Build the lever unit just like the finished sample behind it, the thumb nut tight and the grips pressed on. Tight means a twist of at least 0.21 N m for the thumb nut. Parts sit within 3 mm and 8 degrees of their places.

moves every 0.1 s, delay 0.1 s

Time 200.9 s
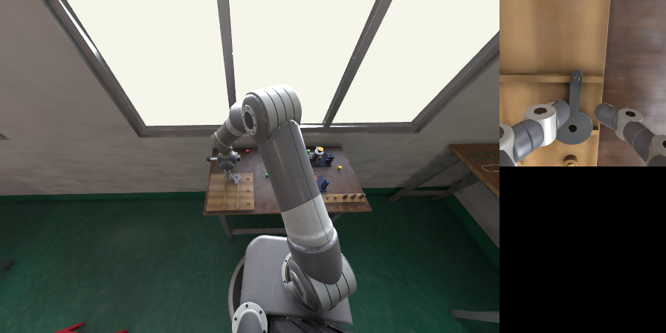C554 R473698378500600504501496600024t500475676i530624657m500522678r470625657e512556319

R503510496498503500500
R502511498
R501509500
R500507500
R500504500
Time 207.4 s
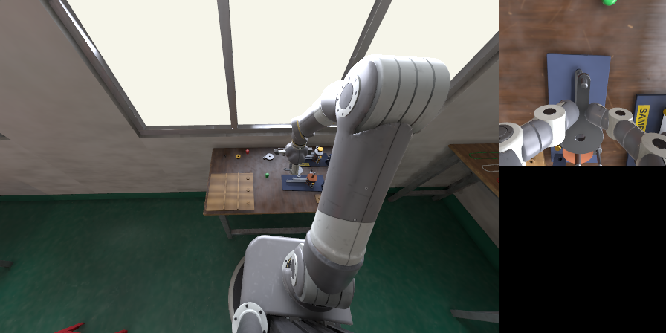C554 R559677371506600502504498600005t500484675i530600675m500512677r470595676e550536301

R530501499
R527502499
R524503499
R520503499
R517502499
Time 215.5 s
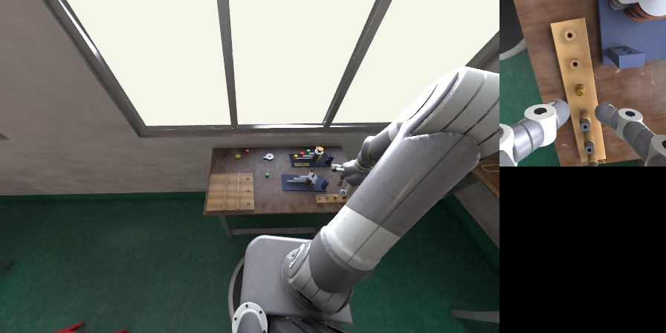C554 R615685345499600500520500598024t500475676i530623659m500522678r470625657e577540295

R503522498
R501519499
R501515500
R500510500
R500505500
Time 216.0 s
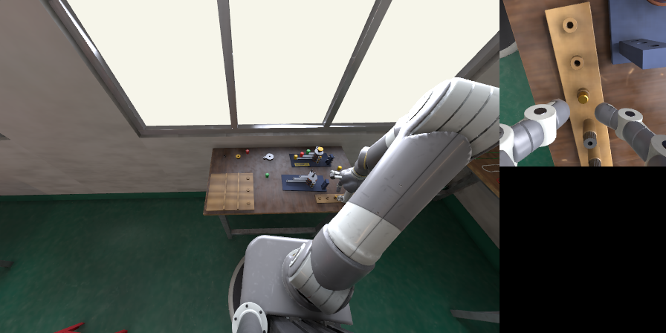C554 R616696344500600500520500598024t500475676i530623659m500522678r470625657e582545300

hold
R500501500
hold
hold
R500501500
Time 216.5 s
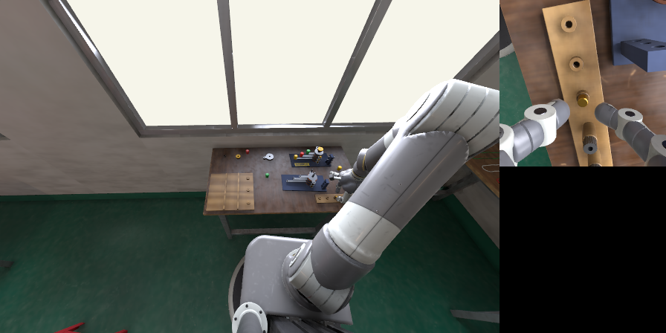C554 R616697344500600500520500598024t500475676i530623659m500522678r470625657e582546300

R500502500
R500504500
R500506500
R500508500
R500509500
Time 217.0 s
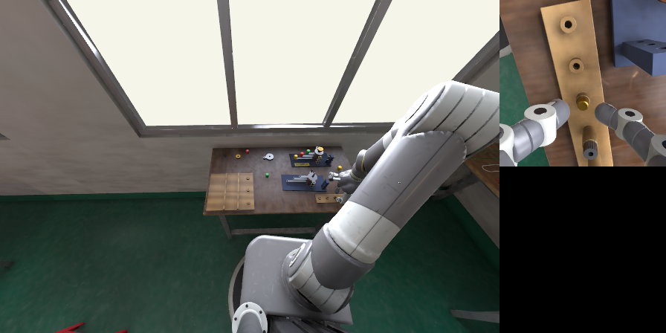C554 R616700344500600500520500598024t500475676i530623659m500522678r470625657e583547302

R500509500
R500507500
R500504500
R500502500
R500501500
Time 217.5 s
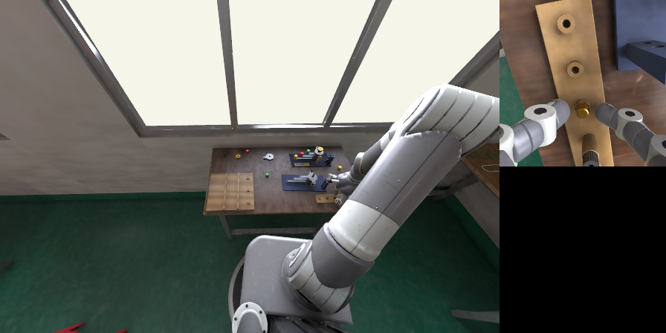C554 R616703344500600500520500598024t500475676i530623659m500522678r470625657e585549303

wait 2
Rt500505500i500502498m500495500
hold
Rt500505500m500495500
Rt500505500m500495500
Rt500505500m500495500
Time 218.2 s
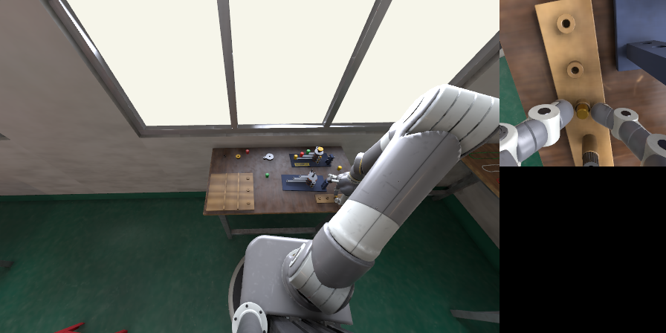C554 R616703344500600500520500598014t500479676i530622660m500517678r470625657e585549303

Rt500505500
Rt500501499m500496498r500499501
Rt500503498i500500499m500492496r500495504
Rt500504497i500496503m500490495r500493506
Rt500507498i500493505m500489496r500492506
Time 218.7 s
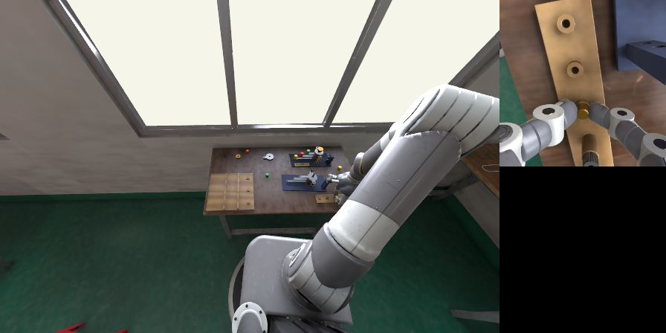C554 R616703344500600500520500598008t500483675i530620661m500514678r470622659e585549303

Rt500507498i500494505r500492506
Ri500496503r500492506
Ri500498501m500489496r500492505
Ri500498501r500492505
R500499500i500498501r500492505
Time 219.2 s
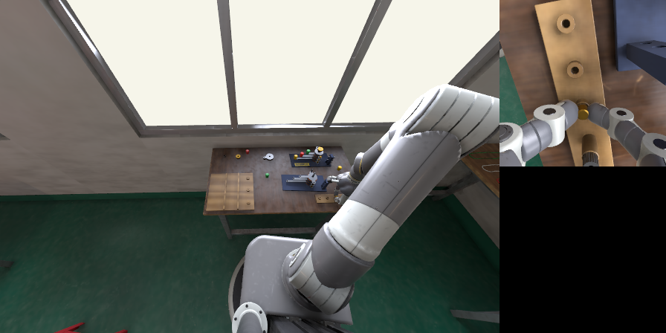C554 R616703344500600500520500598007t500484675i530609670m500514678r470609668e585549303

R500497500i500495503r500492505
R500495500i500495503r500492505
R499493500i500495503r500492504
R499492500
R500493500
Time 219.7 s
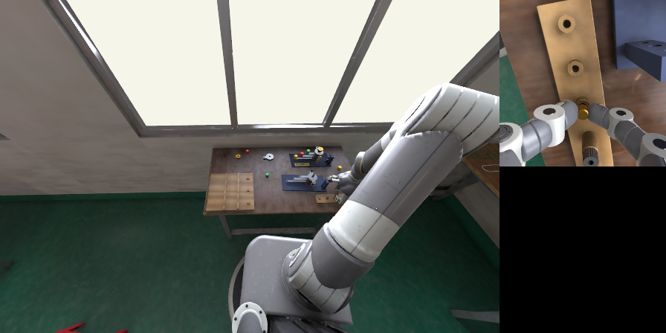C554 R616700344500600500520500598007t500484675i530603673m500514678r470598675e583547302

R500496500
Ri500498501r500498501
hold
hold
R500496500500498500500
R500492501500497500500
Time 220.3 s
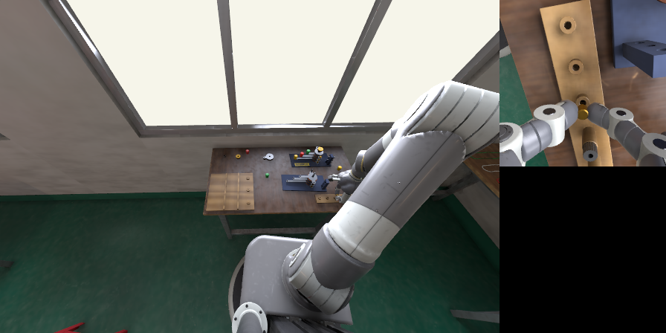C554 R616699344500600500520500598007t500484675i530601674m500514678r470594677e583546301

R499484501500495500500
R497478501500492500500
R496474502500489500500
R495473503499486500500
R494479503499484500500
